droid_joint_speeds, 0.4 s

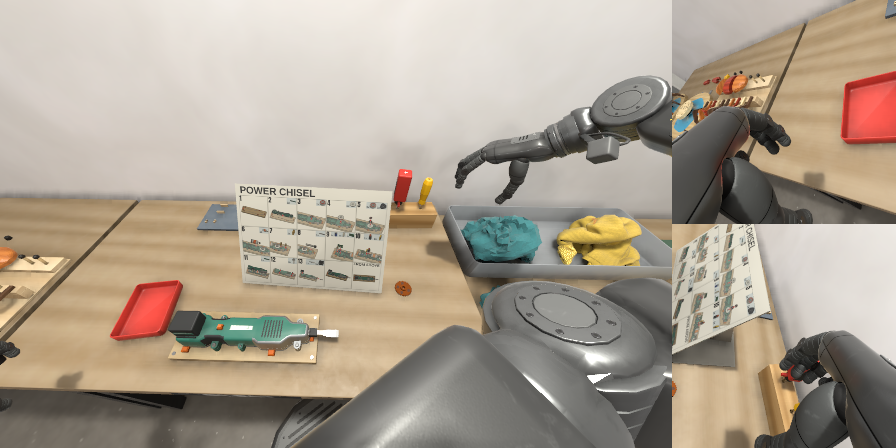R joints 64 128 -64 111 -45 57 134, 236 -523 322, 8 3 -100, 92 39 9, 70, tips 15 4 124, 21 89 126, 4 89 126, -13 90 122, -27 88 110. L joints 107 89 -114 131 48 -60 63, 396 369 203, 10 2 -99, -98 -15 -10, 66, tips 15 -6 124, 24 -87 126, 6 -87 125, -10 -40 66, -22 -40 59. Torso joints 396. Base. Head -31 46. Camera 57 -43 629, 60 -36 -72, -52 -85 0

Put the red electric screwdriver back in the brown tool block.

done
